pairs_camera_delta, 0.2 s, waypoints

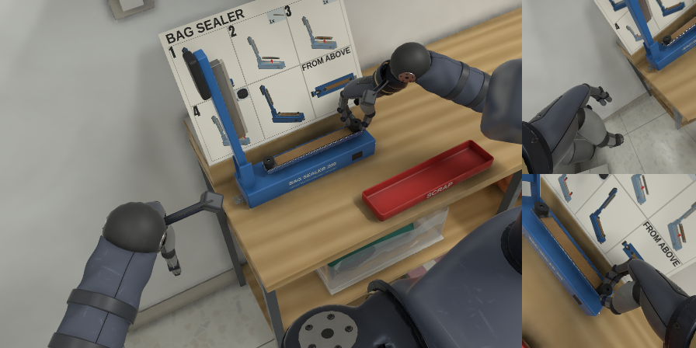R 220 -119 1038, 13 66 74, -71 -46 54, 19, tips 16 31 124, 24 65 125, 6 64 124, -10 41 58, -22 41 53. L -156 124 758, 13 66 74, 41 65 -64, 70, tips 15 -4 125, 24 -89 126, 6 -89 125, -10 -40 66, -22 -39 60. Base. Camera 810, -12 -66 -74

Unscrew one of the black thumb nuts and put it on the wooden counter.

R: position x=+0 y=-1 z=+2 rotation rx=-6.4 ry=-32.6 rz=-36.6 grip=-15 thumb thumb_x=+0 thumb_y=+9 thumb_z=-2 index index_x=-1 index_y=-5 index_z=-1 middle middle_x=+0 middle_y=-4 middle_z=-1 ring ring_x=+0 ring_y=+1 ring_z=-2 little little_x=+0 little_y=+1 little_z=-2 | L: position x=+0 y=+0 z=+0 grip=+1 thumb thumb_x=+0 thumb_y=+0 thumb_z=+0 index index_x=+0 index_y=+0 index_z=+0 middle middle_x=+0 middle_y=+0 middle_z=+0 ring ring_x=+0 ring_y=+0 ring_z=+1 little little_x=+1 little_y=+0 little_z=+0 | base forward=+0 left=+0 turn_left=+0.0
